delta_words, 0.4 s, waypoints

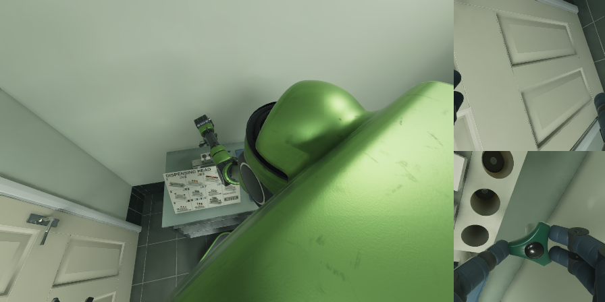R -109 831 632, -10 94 32, -67 -30 68, 37, tips 0 -27 145, 12 26 147, -12 27 146. L -570 805 -163, -65 71 28, 65 71 -27, 126, tips 0 75 145, 12 -74 147, -12 -74 147. Base. Head -52 55. Camera 1014, 0 82 57, 100 0 0

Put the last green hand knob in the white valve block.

R left 61 down 4 near 19 tipnear 5 cw 27 tipleft 3 close 15t500515496i500487496m500489497 L right 0 B500500500 E500500
